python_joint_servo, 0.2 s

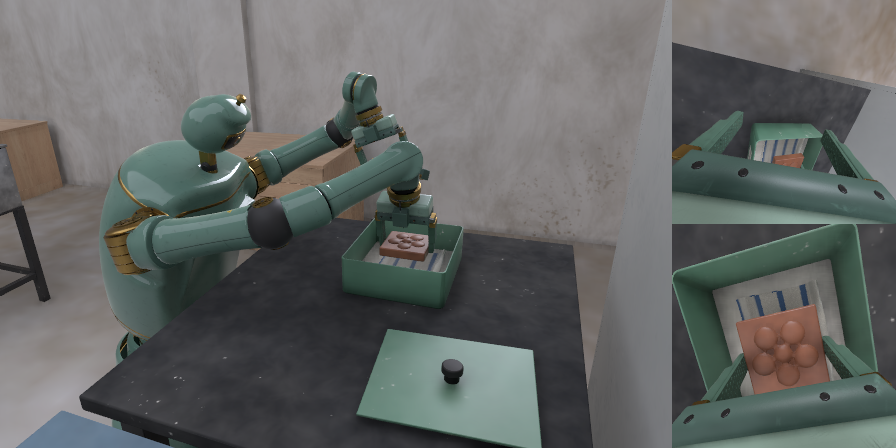R joints 127 4 -83 53 -113 113 -72, 673 18 83, 1 26 -97, 100 -6 0, 100. L joints 135 49 -69 104 149 -139 16, 578 247 191, 37 -2 -93, 93 -6 37, 109. Torso joints 83. Base. Camera 856 -975 546, -31 87 -38, 95 32 -3
right.servo_j([2.219, 0.062, -1.441, 0.916, -1.965, 1.967, -1.254])
right.gripper.move(0.100)
left.servo_j([2.358, 0.853, -1.207, 1.810, 2.597, -2.433, 0.280])
left.gripper.move(0.109)
torso.move(0.083)
base.move(0.000, 0.000, 0.000)

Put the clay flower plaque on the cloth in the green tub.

right.servo_j([2.190, 0.071, -1.439, 0.944, -1.970, 1.937, -1.228])
right.gripper.move(0.093)
left.servo_j([2.358, 0.853, -1.207, 1.811, 2.597, -2.433, 0.280])
